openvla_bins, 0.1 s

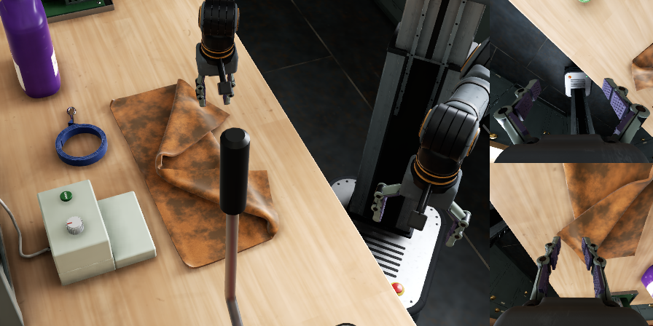R -64 -141 1451, -7 56 83, -98 10 -16, 40. L 273 107 1111, -3 66 75, -92 -31 23, 106. Camera 1103, 3 -66 -75

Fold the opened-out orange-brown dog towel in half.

129 128 128 129 128 128 95 128 128 128 128 128 128 255
